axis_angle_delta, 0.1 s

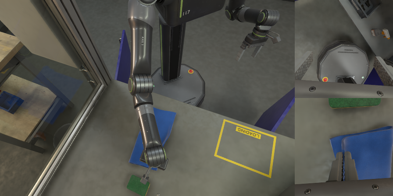R 604 -434 773, -6 -8 -99, -68 -73 10, 3. L 305 236 853, 19 -26 -95, 3 -96 27, 110. Camera 739 -429 1666, -46 9 -88, 37 93 -9

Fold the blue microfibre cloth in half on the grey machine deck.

right position: -0.8 -0.2 2.3; rotation: -0.33 0.90 -0.28 1.8; gripper: 0.5
left position: 0.0 0.0 0.0
